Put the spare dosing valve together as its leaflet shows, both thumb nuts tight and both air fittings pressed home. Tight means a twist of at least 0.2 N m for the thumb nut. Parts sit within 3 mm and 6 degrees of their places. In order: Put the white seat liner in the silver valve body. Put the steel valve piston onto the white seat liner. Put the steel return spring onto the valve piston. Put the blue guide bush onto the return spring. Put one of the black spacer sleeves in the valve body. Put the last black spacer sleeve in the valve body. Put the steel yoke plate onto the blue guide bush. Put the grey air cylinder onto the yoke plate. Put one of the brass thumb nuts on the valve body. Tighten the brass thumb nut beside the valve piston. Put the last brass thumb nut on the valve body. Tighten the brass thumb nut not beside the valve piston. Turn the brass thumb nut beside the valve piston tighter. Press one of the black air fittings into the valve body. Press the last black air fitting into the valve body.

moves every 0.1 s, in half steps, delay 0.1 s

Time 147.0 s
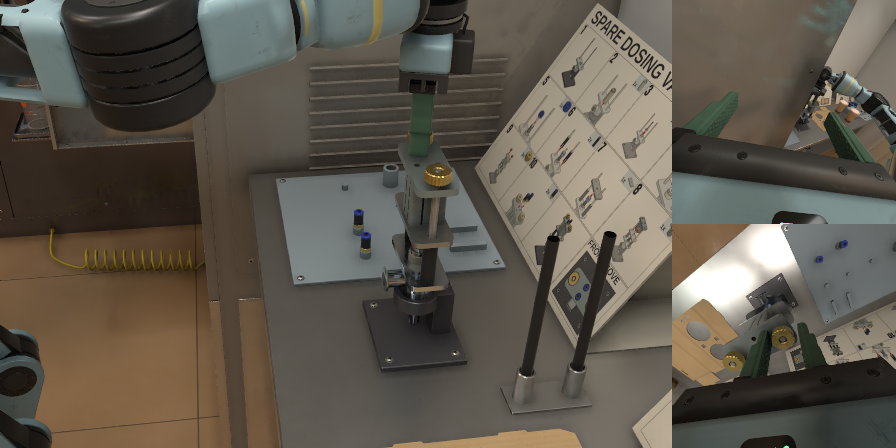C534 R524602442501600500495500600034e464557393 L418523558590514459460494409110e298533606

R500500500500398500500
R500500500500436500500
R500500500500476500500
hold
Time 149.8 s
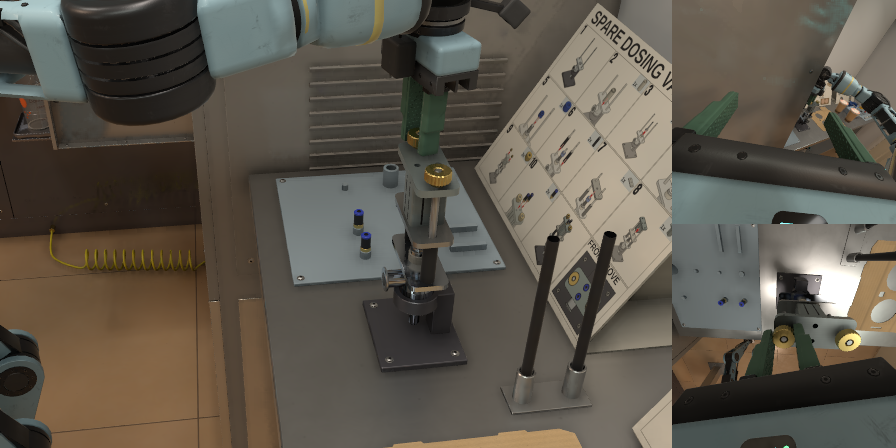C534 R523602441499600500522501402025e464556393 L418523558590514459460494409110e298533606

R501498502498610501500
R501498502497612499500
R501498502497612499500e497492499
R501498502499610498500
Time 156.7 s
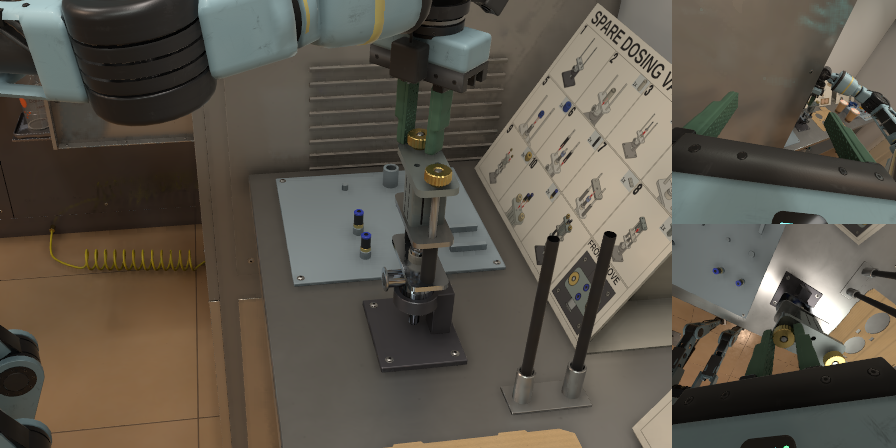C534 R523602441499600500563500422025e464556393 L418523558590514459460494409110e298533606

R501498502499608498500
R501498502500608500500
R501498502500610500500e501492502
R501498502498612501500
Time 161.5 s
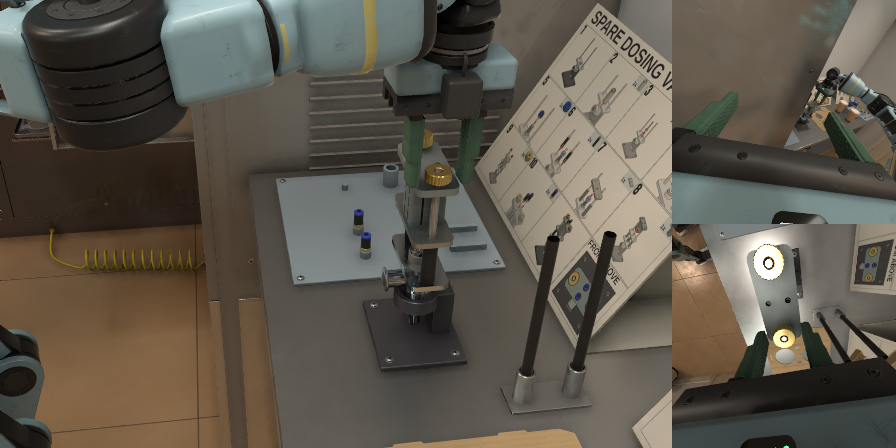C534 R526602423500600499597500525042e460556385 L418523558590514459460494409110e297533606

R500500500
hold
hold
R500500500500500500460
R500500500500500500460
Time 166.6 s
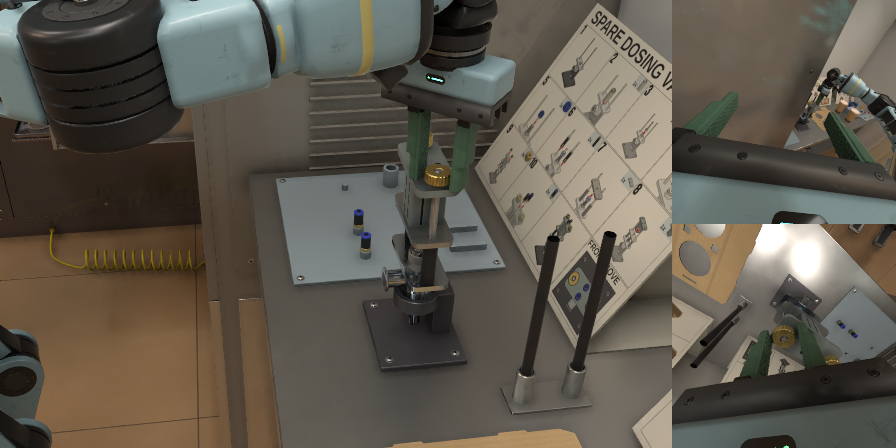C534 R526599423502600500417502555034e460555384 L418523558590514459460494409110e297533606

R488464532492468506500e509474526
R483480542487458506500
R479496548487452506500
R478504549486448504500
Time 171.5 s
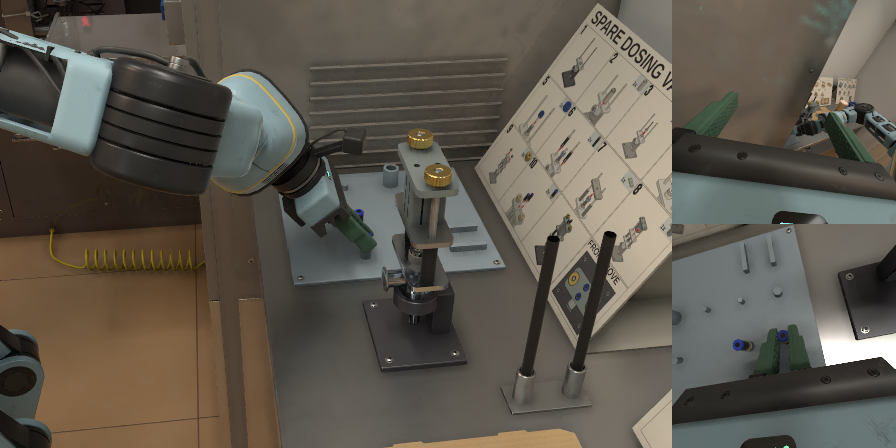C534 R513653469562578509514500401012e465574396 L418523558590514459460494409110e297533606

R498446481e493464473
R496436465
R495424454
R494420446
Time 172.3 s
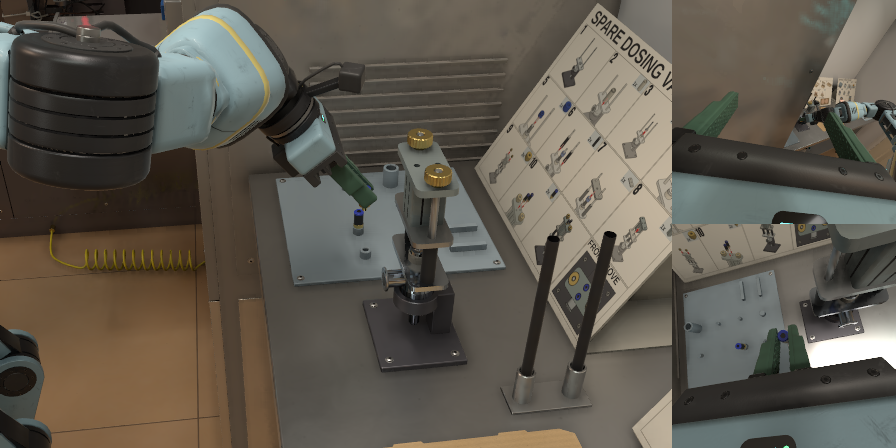C534 R511622451563577509514500401012e453558374 L418523558590514459460494409110e297533606

R493418444
R495416443
R498416444
R504420448
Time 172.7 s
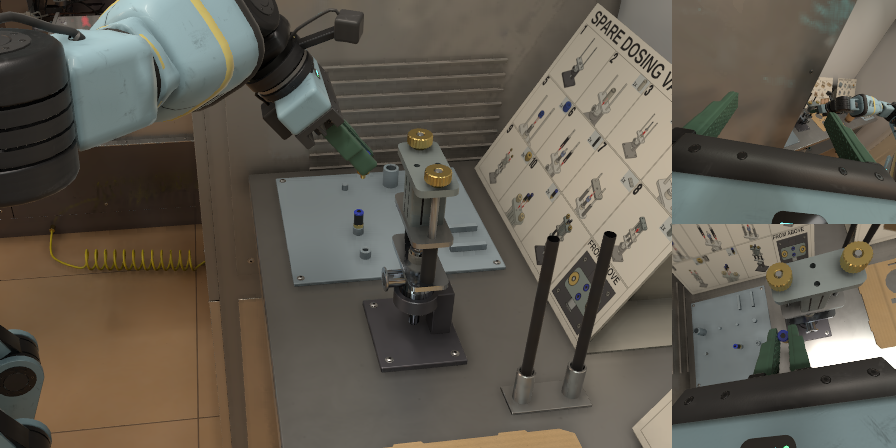C534 R510603439563577509514500401012e442556363 L418523558590514459460494409110e297533606

R529446461501500502500
R552476475
R557498491e518488516
R544510501
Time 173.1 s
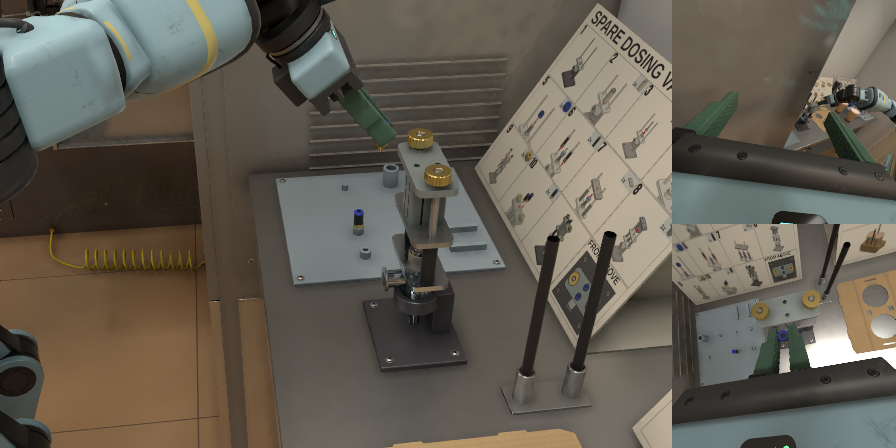C534 R517594431562578510514501401012e441555362 L418523558590514459460494409110e297533606

R523506503
hold
hold
hold
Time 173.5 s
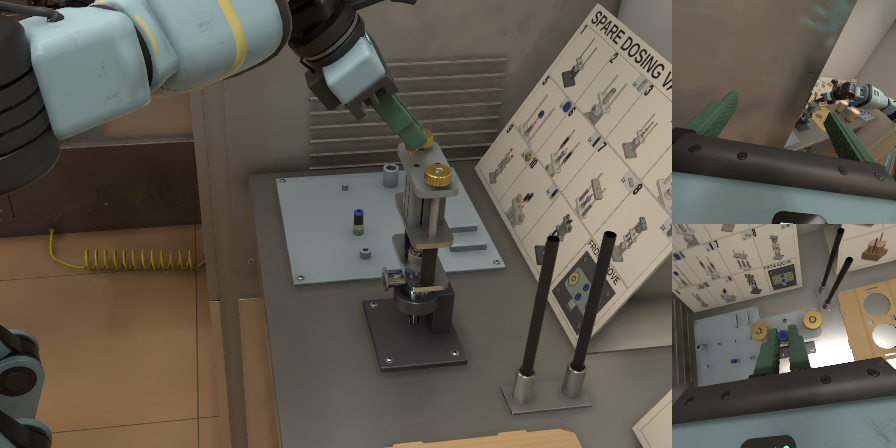C534 R521595432562578510514501401012e443554364 L418523558590514459460494409110e297533606

R518502501
R535502505497500499500
R535504506
R526506504
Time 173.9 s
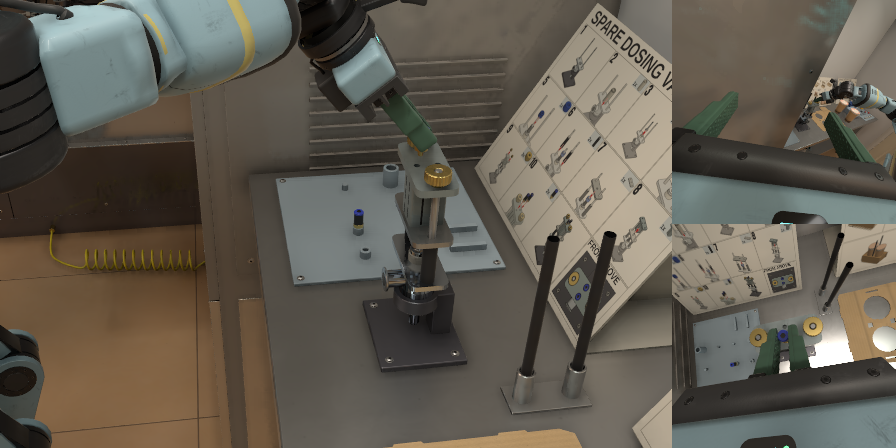C534 R526595433562578509515499401012e446554366 L418523558590514459460494409110e297533606

R513510501
R504514498
R500516500
R500516500
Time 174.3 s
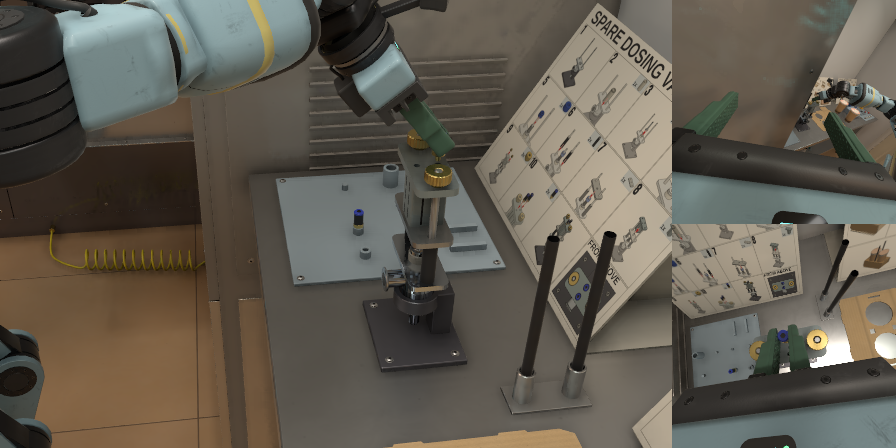C534 R528598433563577509514499401012e447554367 L418523558590514459460494409110e297533606

R500518500
R499520498
R497524499
R497530499
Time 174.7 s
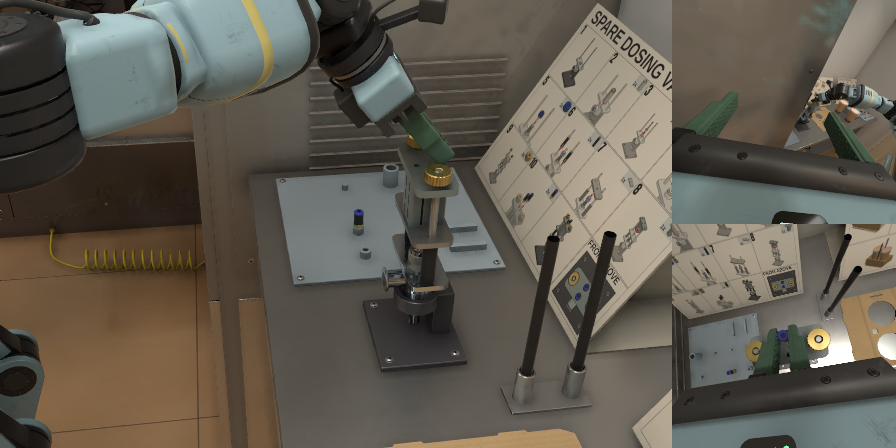C534 R529599433564576509514500401012e446555367 L417523558590514459460494409110e297533606

R497532499
hold
hold
R500522500
R500514500
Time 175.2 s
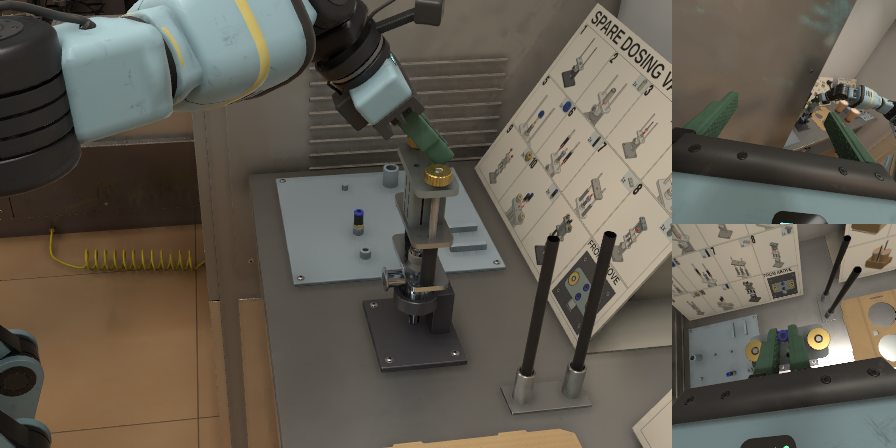C534 R528600433565576509514499401012e446555367 L417523558590514459460494409110e298533606

R498506501
R498498501
R498496501
hold
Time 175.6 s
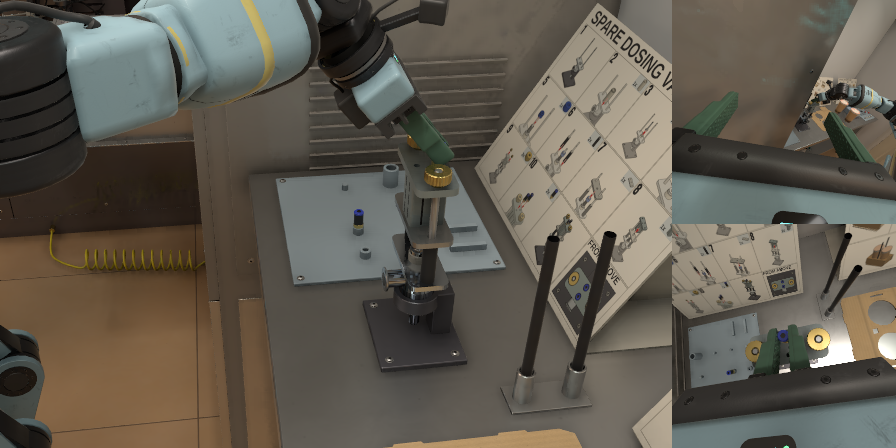C534 R529600433563577509514500401012e447555367 L418523558590514459460494409110e298533606

hold
hold
R498498501500500500510
R498500501
hold
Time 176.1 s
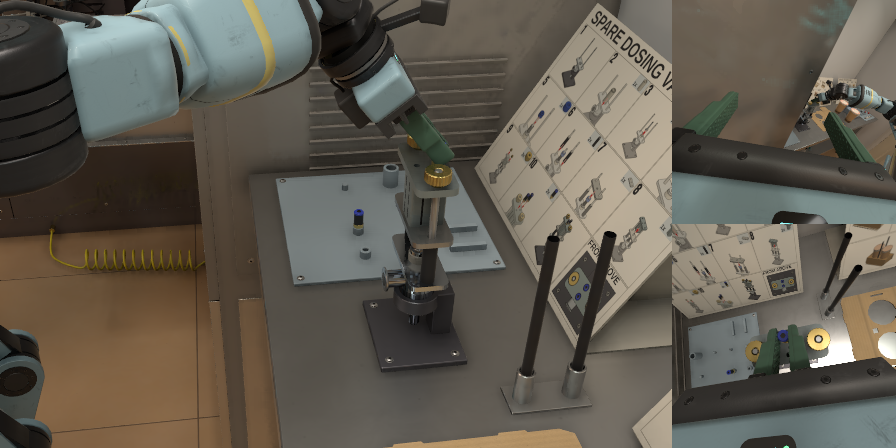C534 R529599433563577509514500401021e446555367 L418523558590514459460494409110e297533606

R499504498
hold
hold
hold
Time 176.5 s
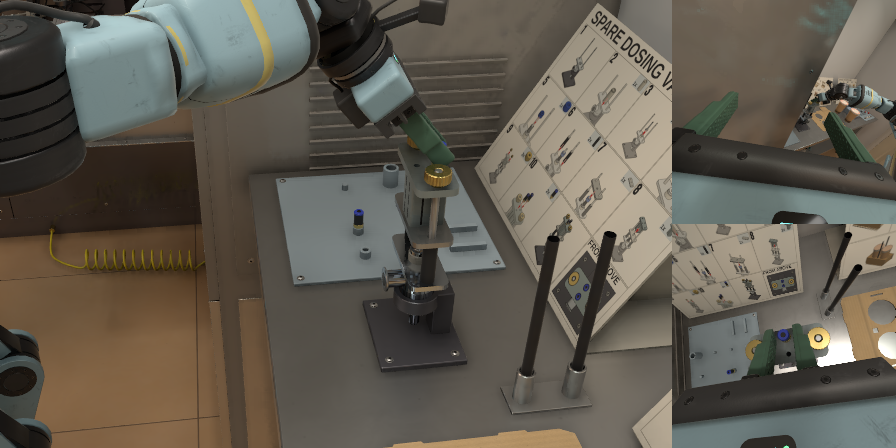C534 R528600433563577509514500401022e446555367 L418523558590514459460494409110e297533606

hold
R494482501e497488499
R487460499
R475436502
R469428514
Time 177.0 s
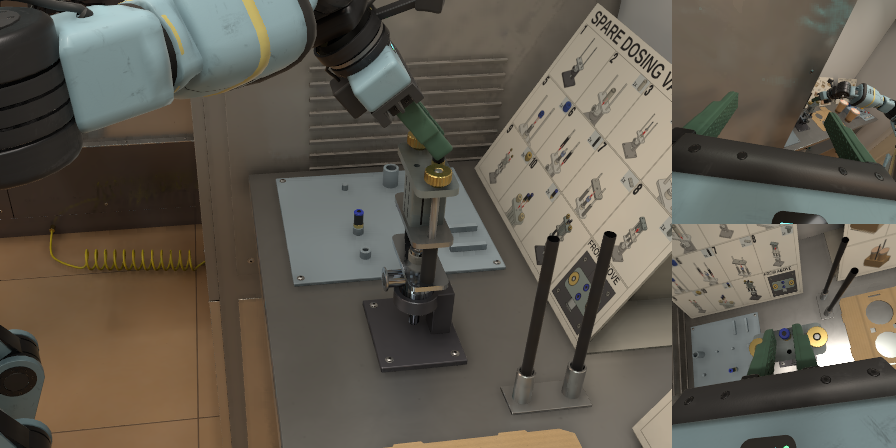C534 R526594433563577509514500401022e445553366 L418523558590514459460494409110e298533606

R468468542
R472520571
R479554581e540490546
R481564582
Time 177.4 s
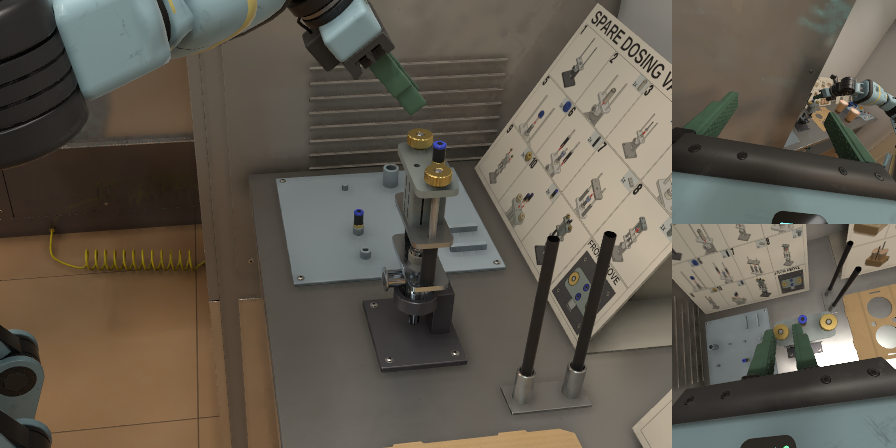C534 R520591444563577509514500401022e450550372 L418523558590514459460494409110e297533606

R482566580499500498500
R482566580
R483564581
R482564580e541516569
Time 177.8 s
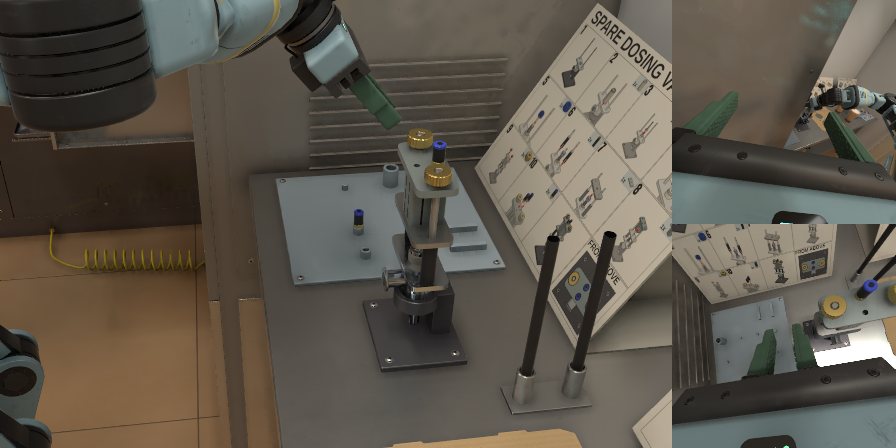C534 R516605461563577509514499401022e460552385 L418523558590514459460494409110e297533606

R481568578e538518573
R484570574e534524574
R485582561e528536569
R490590543e519544553
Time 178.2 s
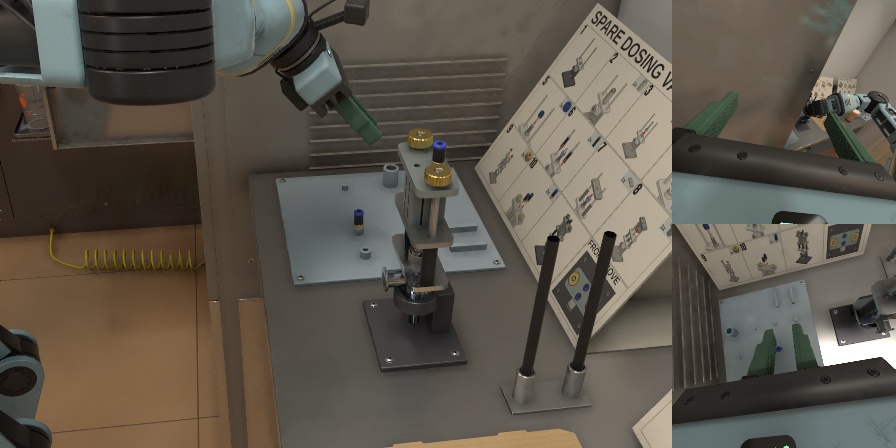C534 R512620478563577509514499401022e467558401 L418523558590514459460494409110e297533606

R494594522e511550536
R497594508e508550523
R498572501e504540514
R500548500e501528508
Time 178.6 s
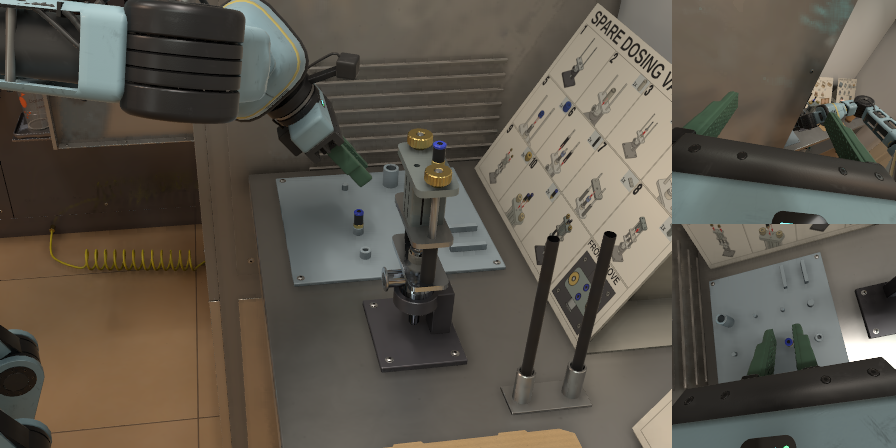C534 R511640482563577509514499401022e469568407 L418523558590514459460494409110e298533606

R500522500e500514504
R499510498e499506503
hold
R500500500
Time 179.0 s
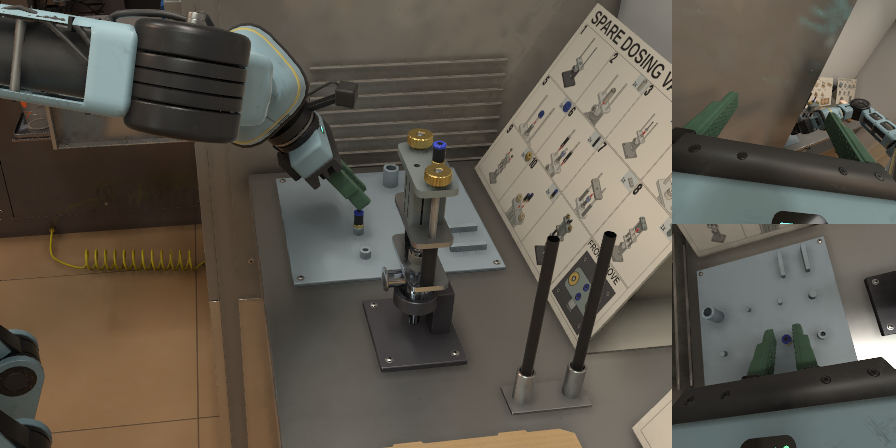C534 R511644482563577509514499401022e469569408 L418523558590514459460494409110e297533606

R498504501500500500508
R501512502
R501522502502500499500
R500528500
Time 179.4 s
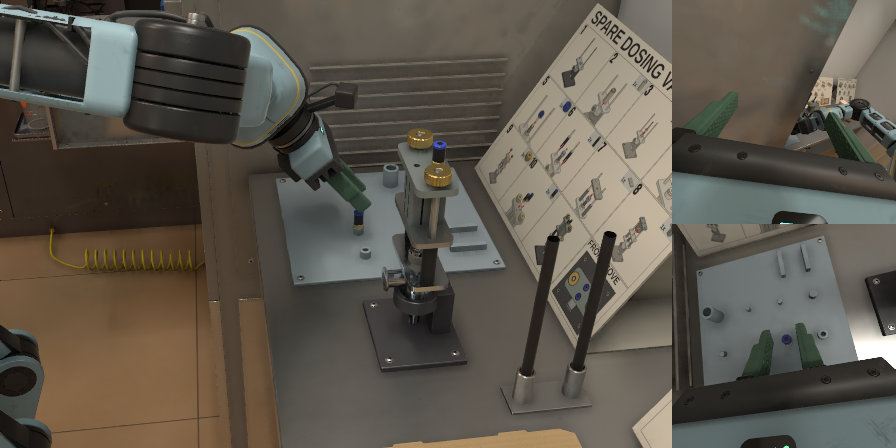C534 R511646482563577509514500401030e469571408 L418523558590514459460494409110e297533606

R500526500
R500526500
R500522500
R500514500
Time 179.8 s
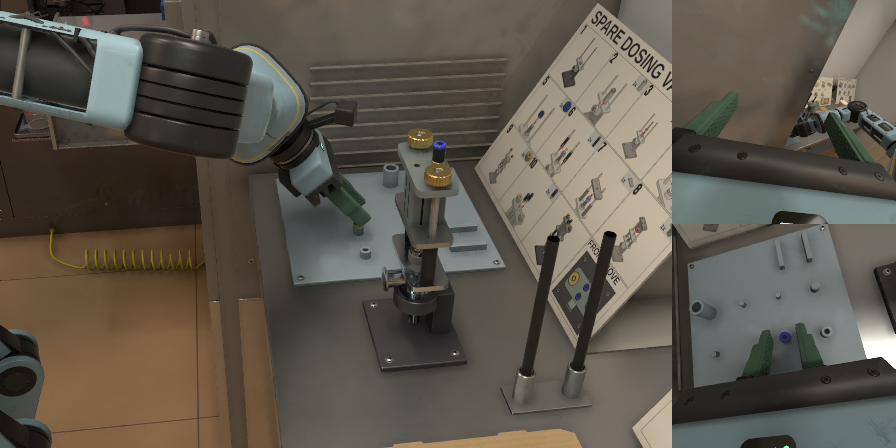C534 R511652482563577509514500401030e469575409 L418523558590514459460494409110e297533606

hold
R500500500
hold
R500500500500500500470
R500500500
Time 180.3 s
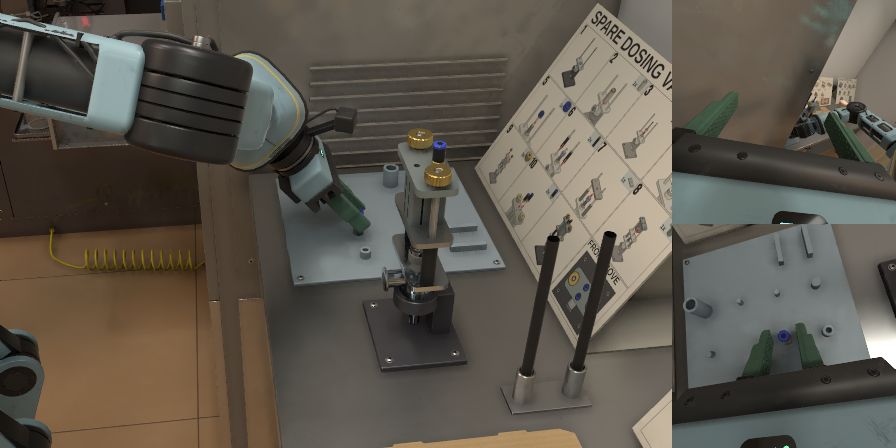C534 R511653482563577509514500401029e469575409 L418523558590514459460494409110e297533606

hold
hold
hold
hold
R501482497
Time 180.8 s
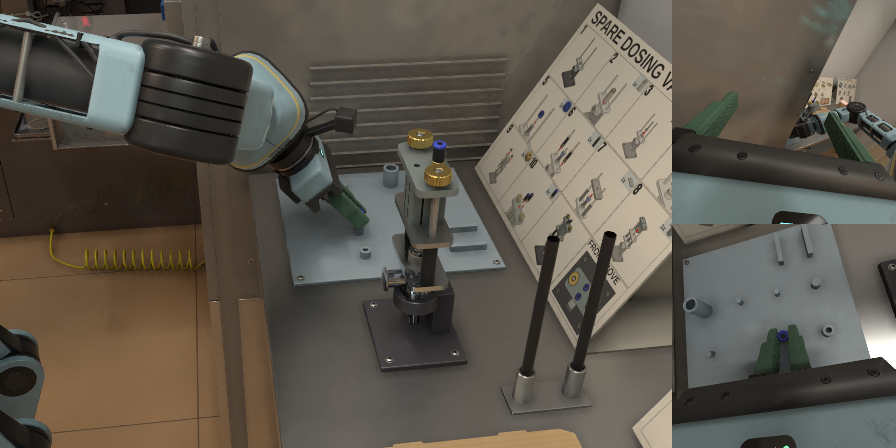C534 R511653482563577509514500401012e469575409 L418523558590514459460494409110e297533606

R499462494e502472488
R499448477e497462473
R498442455
R500436439
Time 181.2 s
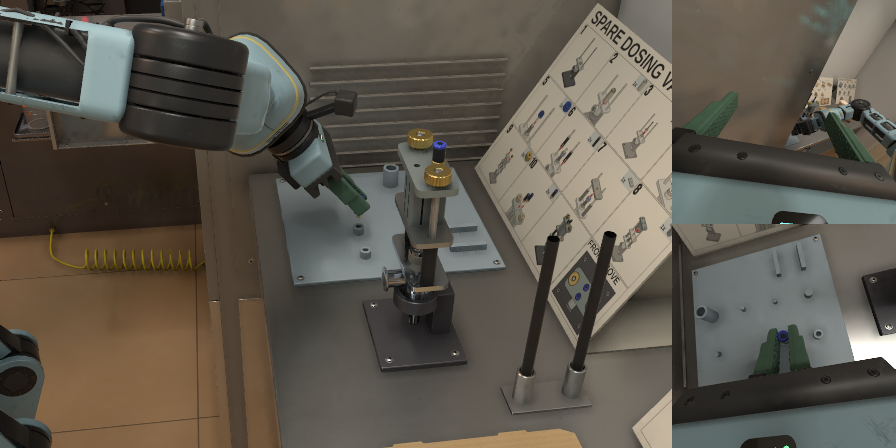C534 R511643477564577509514500401012e468568402 L418523558590514459460494409110e297533606

R499432433
R498428429
R498428429e462460423
R498428429e457462427
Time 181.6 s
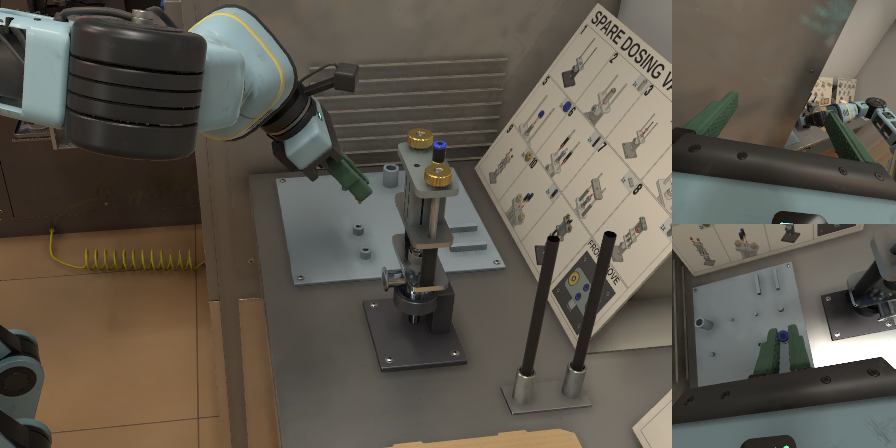C534 R511627462564577510514500401012e461560385 L418523558590514459460494409110e298533606

R498428431
R500428430
R498428429
R498428429501502502500
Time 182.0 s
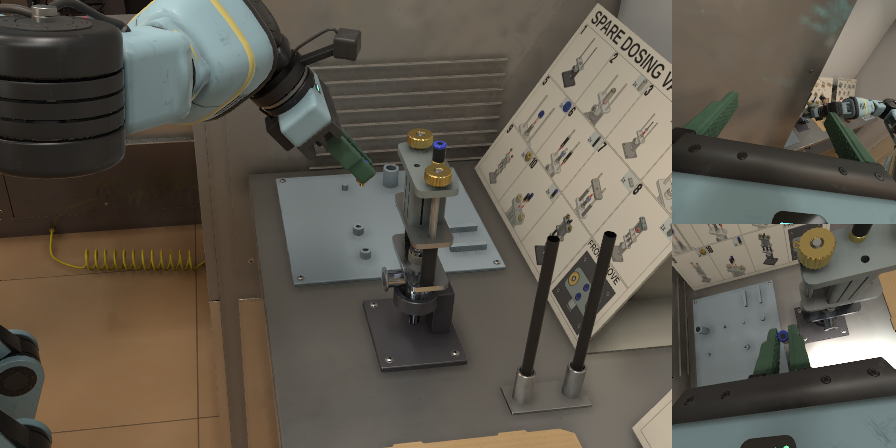C534 R510612447564577510515500401012e449556370 L418523558590514459460494409110e298533606

R500430430
R506432434500500500500
R514438442
R527462467
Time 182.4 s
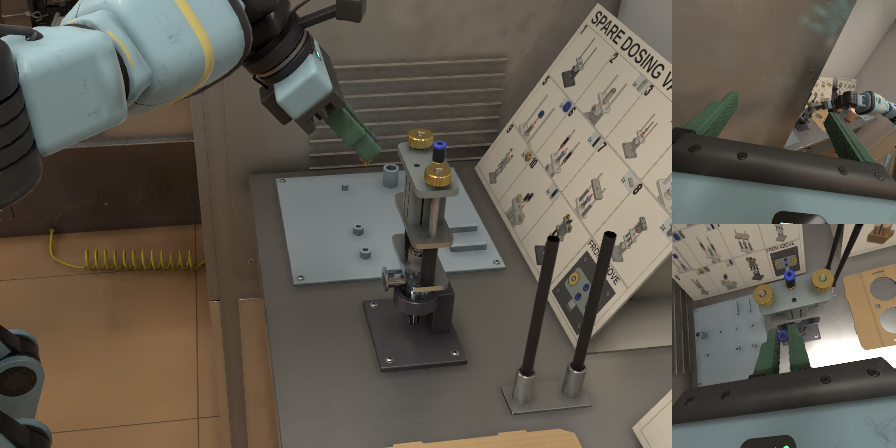C534 R511597432563577510514501401012e439556360 L418523558590514459460494409110e298533606

R533486490
R523498503e510488509
hold
hold
